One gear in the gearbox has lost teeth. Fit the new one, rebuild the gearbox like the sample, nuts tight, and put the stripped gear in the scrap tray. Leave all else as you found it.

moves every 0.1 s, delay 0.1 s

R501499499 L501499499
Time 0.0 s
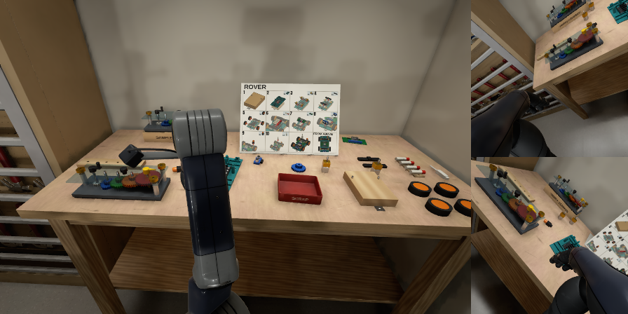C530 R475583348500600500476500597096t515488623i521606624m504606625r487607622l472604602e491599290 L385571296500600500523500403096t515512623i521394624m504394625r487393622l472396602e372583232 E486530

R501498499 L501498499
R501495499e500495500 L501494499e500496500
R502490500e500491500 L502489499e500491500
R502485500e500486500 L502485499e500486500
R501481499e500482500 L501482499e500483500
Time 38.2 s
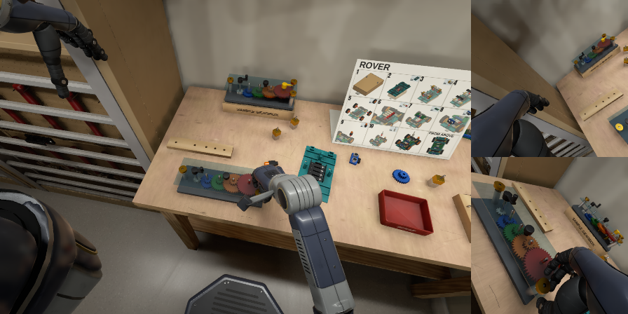C555 R518650324501600500457500590020t515527624i523573625m506552624r490541564l478540558e546632235 L426563344500600500479500402096t515512623i521394624m504394625r487393622l472396602e386575291 E512555

R497500497500458500500t500499501i500498500m501500501r500500503l501499502e475495526
R498500497499458500500t499495501i500497500m501501502
R497500497499457501500t499495501
R498500496499457500500i500496500
R499500495499459500500i500496500
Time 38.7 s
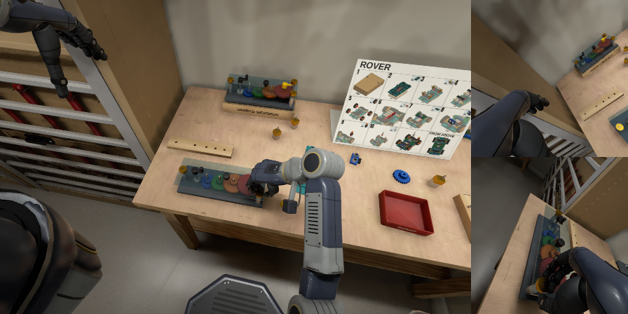C555 R517650325500600502405500531016t515527624i523567625m506549624r490541566l479539559e535628251 L426563343500600499479500402096t515512623i521394624m504394625r487393622l472396602e386575291 E512555

R500501494498467500500i500499500
R502501493498476500500t500505499m500500501r500500499
R502501493498487499500t501510498i500498499m500498499r500500497l500501498
R502501493498495499500t501513497i499496499m500497498l500500497
Rt501510498m500497498r500500497
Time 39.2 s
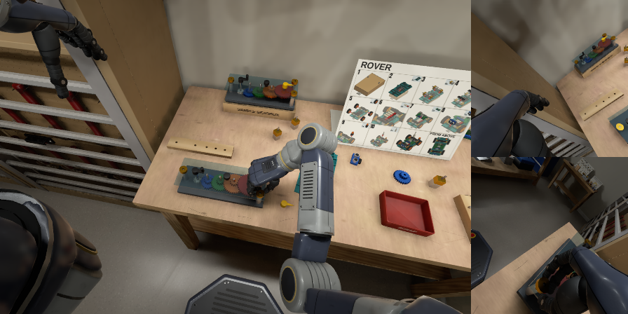C555 R517650324500600502401500486011t515531624i524566625m506548624r490541564l479539558e535624260 L426563343500600499479500402096t515512623i521394624m504394625r487393622l472396602e387574291 E512555

Ri500495499m500496498r500500497l501500497
Rt501507499i500496500m500497499r500500498
Rt500502500i500499500m500499500r500500501l500500501
R503501493t500499500i499501500m500501500
Rt500498500i500503500m500502500
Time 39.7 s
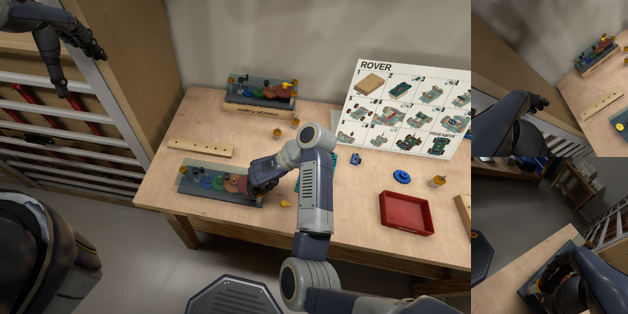C555 R517650324500600502401500486012t515531624i524566626m506549625r490540562l479539556e535624260 L426563343500600499479500402096t515512623i521394624m504394625r487393622l472396602e387574291 E512555

Rt500496500i500504500m500504500
Rt500495500i500504500m500505500
Rt500490500i500509500m501522501r500500501l500500501
Rt500494500i500507500m501523500r500500502l500500502
Rt500496500i500503500m501517500r500500502
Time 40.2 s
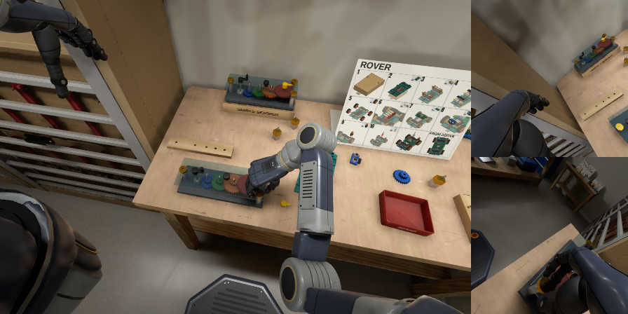C555 R517650324500600501401500486031t515523624i523574625m506563625r490540564l479539558e535625261 L426563343500600500479500402096t515512623i521394624m504394625r487393622l472396602e387574291 E512555

Ri500499500m500505500
R501500499500502500500t500499500i501497500r500500501
R501500500500511500500
R501500500500521500500i500498500e498505484
R500500499500532500500
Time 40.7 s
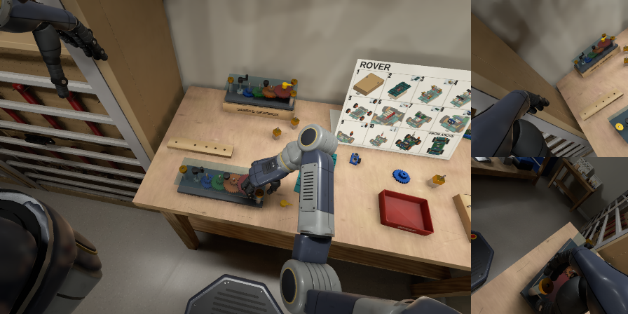C555 R517650324500600500400500497038t515521624i524574625m506573625r490540566l478539559e534626257 L426563344500600499479500402096t515512623i521394624m504394625r487393622l472396602e387574291 E512555

R500501498500542500500
R501501498500546500500
R501501499500547500500
R501501499500547499500
R501500499500547499500
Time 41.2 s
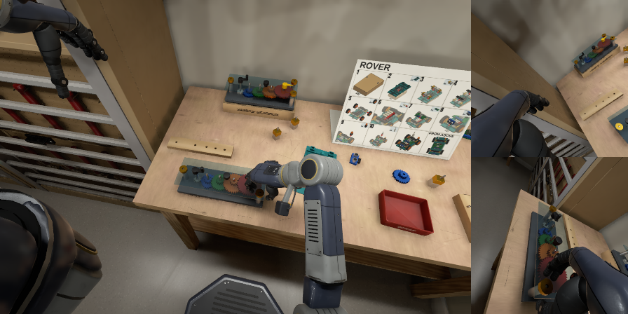C555 R517651324500600499430500571037t515521624i524573625m506573625r490540566l478539559e543632237 L426563344500600500479500402096t515512623i521394624m504394625r487393622l472396602e387575292 E512555

R501500499501547500500
R501500499501546500500
R500500499500546500500
R500500500500547500500e478498507
R500500500500547500500
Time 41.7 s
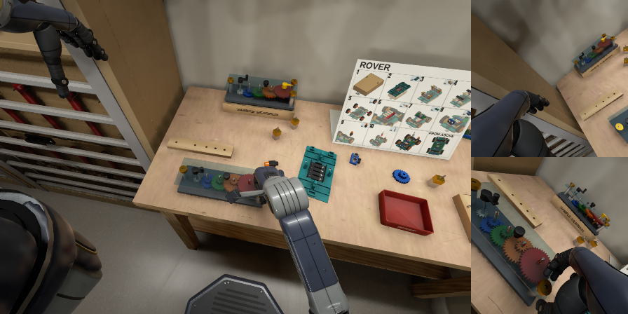C555 R517650324500600500511500599037t515521624i524573625m506573625r490540566l478539559e544632234 L426563344500600499479500402096t515512623i521394624m504394625r487393622l472396602e387575292 E512555

R500501499500547500500
R501500498500547500500
R501500498499545500500
R501500499499537499500
R501500499500527499500e472487512
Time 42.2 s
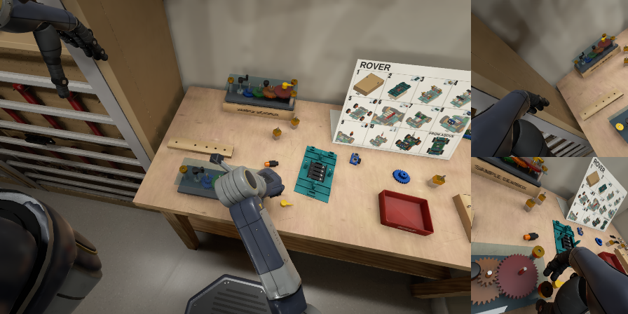C555 R518650324500600500583500555037t515521624i524573625m506573625r490540566l478539559e524626242 L426563344500600500479500402096t515512623i521394624m504394625r487393622l472396602e387575292 E512555

R500500499500514500500
hold
hold
hold
hold
Rt500504500i500495500m500496500
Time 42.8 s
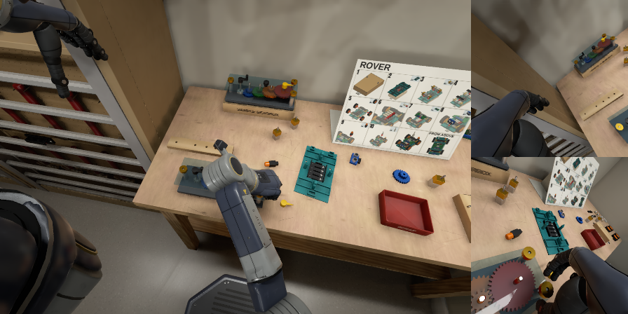C555 R517650324500600500592500539038t515520624i523573625m506573625r490540566l478539559e520624244 L426563344500600500479500402096t515512623i521394624m504394625r487393622l472396602e387574292 E512555

hold
Ri500495500m500496500
Rt500504500i500495500m500496500
R501500499500495500500i500495500m500496500
R501500499500487500500t500503500i500494500m500496500
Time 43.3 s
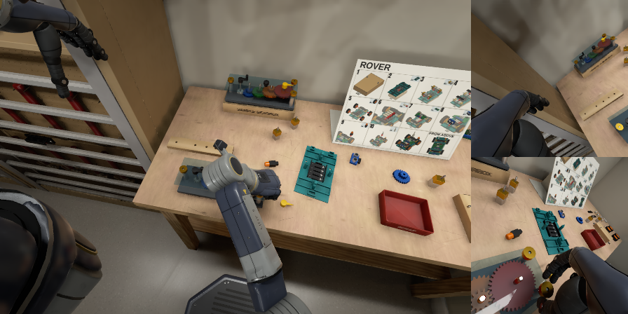C555 R517650324501600500591500542026t515525624i524565626m506567625r490540566l478539559e521624243 L426563344500600500479500402096t515512623i521394624m504394625r487393622l472396602e387575292 E512555

R501500499500477500500t500504500i500494500m500496500
R502500499500466500500t500504500i500494500m500496500
R502500499500460500500t500504500i500494500m500496500
R501500499500459501500t500505500i500494499m500496500
R501500499500459501500t500499500i500493499m500496500
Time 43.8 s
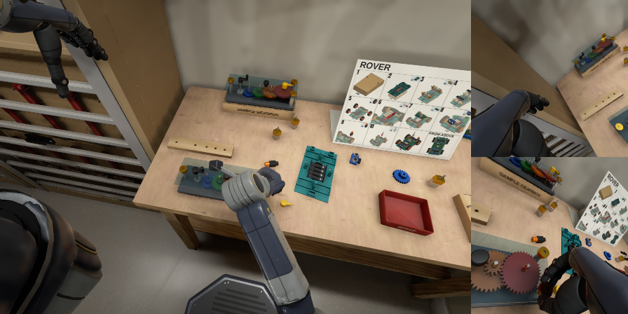C555 R517650324500600500548500588016t516528625i524557626m506561625r490540566l479539559e537631237 L426563344500600500479500402096t515512623i521394624m504394625r487393622l472396602e387574292 E512555

R502500498500459500500i500494500m500495500
R502500498500459500500i500499500m500495500
R502501498500459500500m500495500
R502501498500458501500m501495500
R501501499500458501500t500501500m501495500
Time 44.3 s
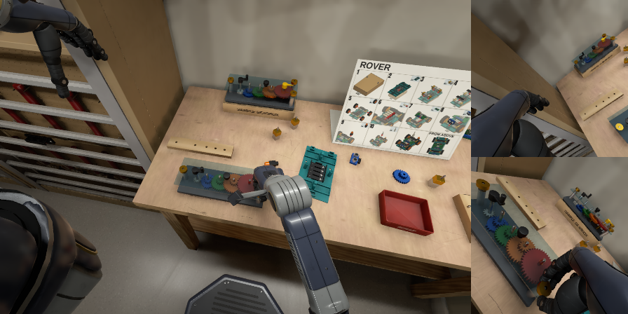C555 R517650324501600500471500596015t515526625i525559627m506555626r490540566l479539559e547632233 L426563344500600500479500402096t515512623i521394624m504394625r487393622l472396602e387575292 E512555

R500501499500459501500t500506499i498493498m500499499
R500502498500459500500t501510498i497490497m500498498r500500498l500501499e477496521
R500502497500458500500t501514497i497488497m500496497r500500497l501500497
R500501497499458500500l501501497
R501501496499458500500i497488496r500500497
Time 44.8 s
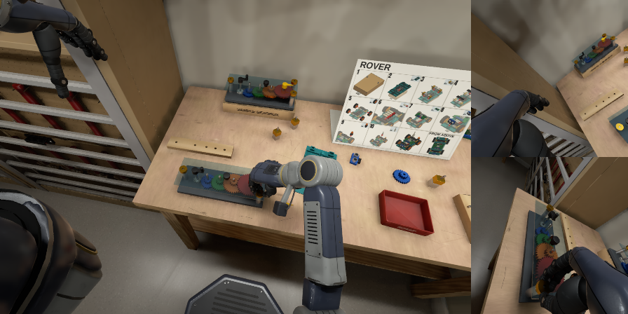C555 R517650325500600501411500546007t514533624i526559627m506551624r490540564l479539557e537630246 L426563343500600500479500402096t515512623i521394624m504394625r487393622l472396602e387575291 E512555

R501502496499458500500t502509498i497487496r500500497l501501498
R502502496498463500500i496486496m500496499l500500498
R502502496498471499500t502509498i496486496r500500497l500500498
R503502495499481499500m500496498l500500498
Rt502510497i496485495m500496498r500500497l500501498
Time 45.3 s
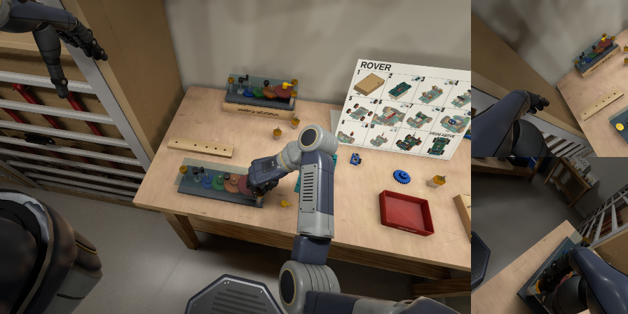C555 R517650324500600502401500487005t514535624i526560628m506550625r491540559l479540554e534625260 L426563343500600499479500402096t515512623i521394624m504394625r487393622l472396602e387574291 E512555

Ri496484495r499501498l500501498
Ri496484495l500501498
Rm500496498r500501499
R503502496t502506499i496489497m500498499
Rt501501500i498498499m500503500r500500502l501499502
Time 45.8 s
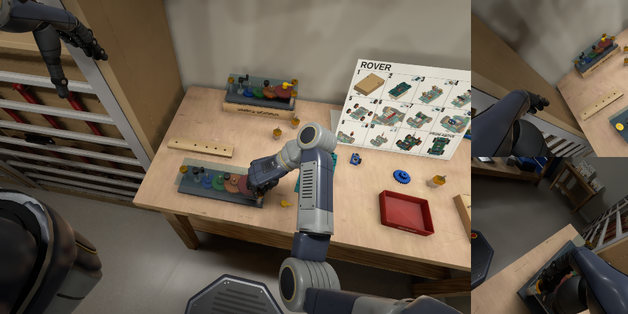C555 R517650324499600502401500486005t514535623i528559628m506550625r490541557l478541551e534624261 L427563343500600499479500402096t515512623i521394624m504394625r487393622l472396602e387574291 E512555

Rt501498500i499504499m500506500r500499503l501499503
Rt501495500i498506498m500508500r500499504l501499504
Rt501486500i498510498m500515500r500499504l500499504
Rt501483501i497513498m501520500r500500504l500499504
Rt501489500i498508499m501515500r500500504l500499503
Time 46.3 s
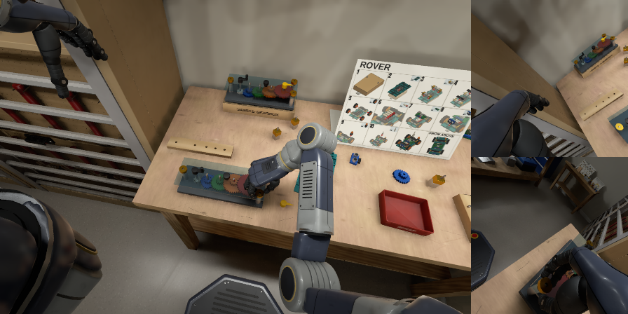C555 R517650324500600501401500486032t515522624i525571626m506568625r490540563l478539557e534625261 L426563343500600500479500402096t515512623i521394624m504394625r487393622l472396602e387574291 E512555

Rt500497500m501506500l501500502
Rt500502500i499500500
Ri500499500l501500501
R501499499500502500500r499500501
R501500499500511500500
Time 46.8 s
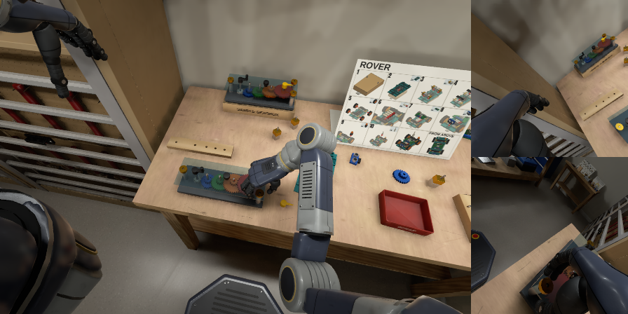C555 R517650324500600500401500488039t515520624i524574625m507574625r490540566l479539559e534625261 L426563344500600499479500402096t515512623i521394624m504394625r487393622l472396602e387574291 E512555

R500500499500522500500e498505483
R500500498500533500500
R501500498500542500500
R502500499500546500500
R502501500501547500500
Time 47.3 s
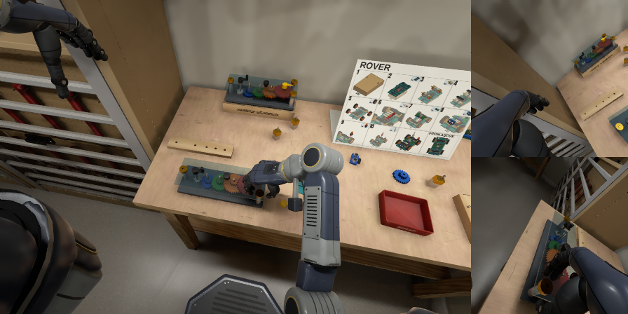C555 R517651324500600499414501551038t515520624i524573625m507574625r490540566l479539559e538630244 L426563344500600500479500402096t515512623i521394624m504394625r487393622l472396602e387575292 E512555

R501501500501547500500
R501500499500547500500
R501500499500546500500
R500500499501546500500
R500500499501547500500
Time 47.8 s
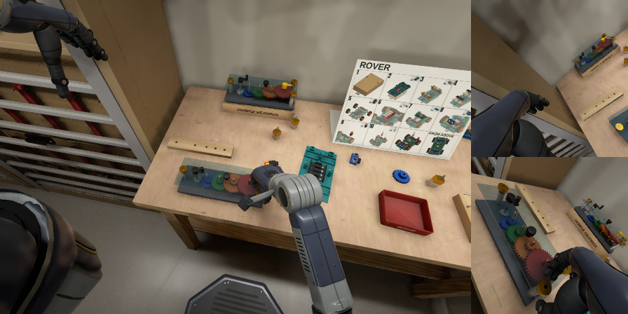C555 R517651324500600500486500599038t515520624i524573625m507574625r490540566l479539559e548632233 L426563344500600499479500402096t515512623i521394624m504394625r487393622l472396602e387575292 E512555

R500500499500547500500e477498507
R500500499500547500500
R500500499500547500500
R501500499499547500500
R500500499499545500500
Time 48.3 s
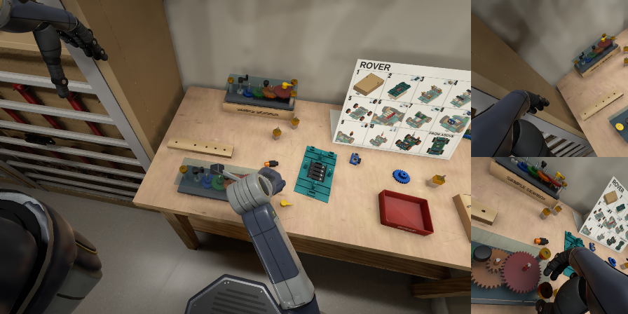C555 R518651324500600501569500572038t515520624i524573625m507574625r490540566l479539559e531629238 L426563344500600500479500402096t515512623i521394624m504394625r487393622l472396602e387575292 E512555

R500500498500536500500e463485515
R501500498500525500500
R501500498499513500500t502501500
R501500499
hold
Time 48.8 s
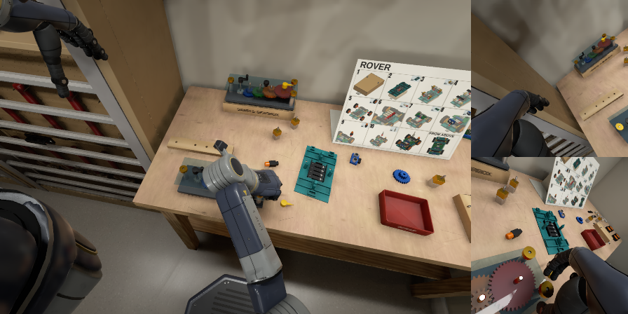C555 R518650324500600500592500539040t513518624i524573625m507574625r490540566l479539559e520624243 L427563344500600500479500402096t515512623i521394624m504394625r487393622l472396602e387574292 E512555

hold
Rt502501500i500496500m500496500
Rt502502500i500492500m500492500
Rt503510499i499497500m499497500r500500499l500500499
Rt503521496i499493498m499495498r500500497l501500498
Rt505531492i499487496m499491496l501500497
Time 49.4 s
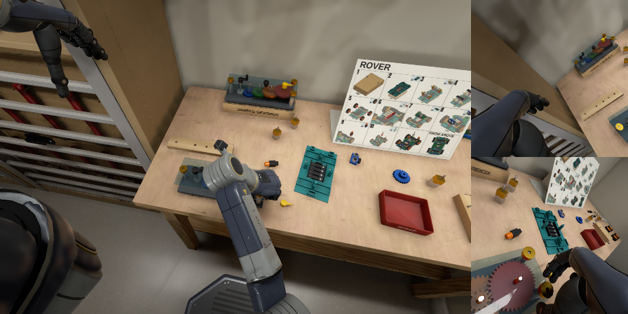C555 R518650324501600500592500539034t512520624i523570626m506568625r490540566l478539559e520624244 L426563344500600500479500402096t515512623i521394624m504394625r487393622l472396602e387574292 E512555

Rt504527492i499487497m500489496r500500497
Rt503523492i499491498m500492498r500500497l501500497
Rt503523492i499492498m500492498r500500497
R504500500501499500500i499491497m500491497r500500497l500501498
R504500499500493500500t502524491m500491497r500501497l500500498
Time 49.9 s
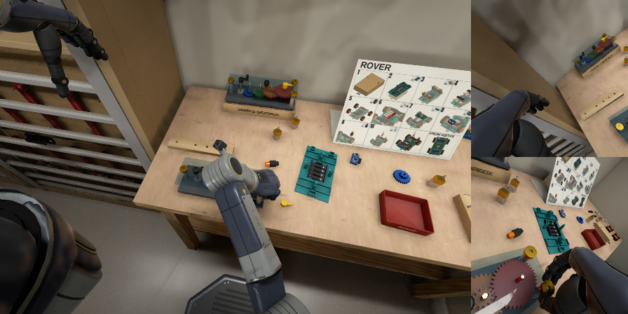C555 R517650324500600500592500539016t515531623i523561624m506562623r490540561l480539555e520624243 L427563344500600500479500402096t515512623i521394624m504394625r487393622l472396602e387574292 E512555

R503500499500485500500i499492498l500501498
R503500499500477500500r500501497l500501498
R503500500500472500500
R504500500500469500500
R504500500500469500500t500525490r500501499l500501499
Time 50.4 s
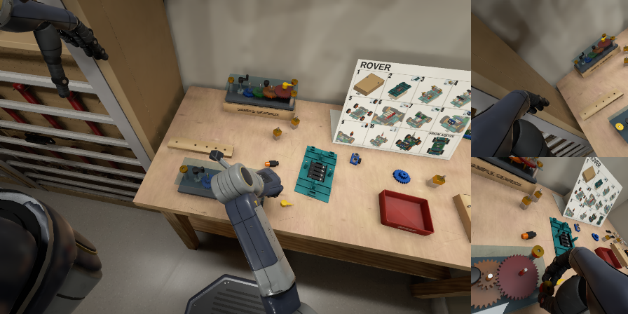C555 R517650324500600500570500571015t516530624i523560624m506562623r490541557l479540552e532629238 L427563344500600500479500402096t515512623i521394624m504394625r487393622l472396602e387574292 E512555

R504501500501469499500
R503501499501468499500
R504500500500469500500r500501499
R504500500500469500500
R504501500500469500500
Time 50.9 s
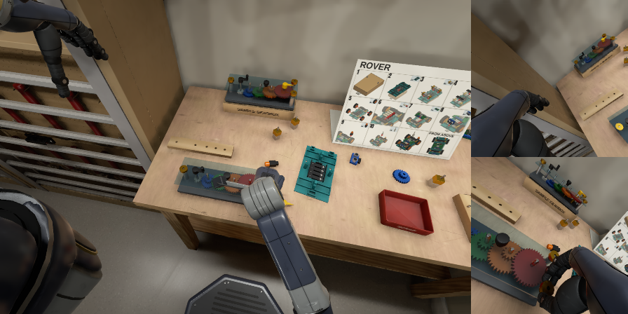C555 R517650324500600500518500598015t517531623i523561624m506561623r490542556l479541551e545632234 L427563344500600500479500402096t515512623i521394624m504394625r487393622l472396602e387574292 E512555

R504501500500469500500
R504501500501468500500
R504501500501468500500t498525490r500501500
R504500501500469500500
R504500502500469500500
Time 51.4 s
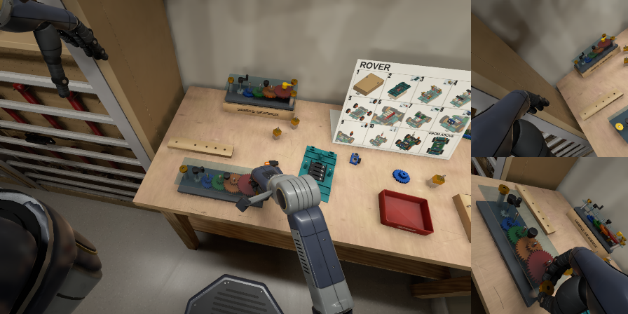C555 R516650324500600500459500591015t517531623i523561624m506562623r490543556l479541551e546632234 L426563344500600500479500402096t515512623i521394624m504394625r487393622l472396602e387574292 E512555

R504501502501469500500e481496515
R504500502501469500500t497524491
R504501502500469500500
R504501502500469500500
R503500502501468500500
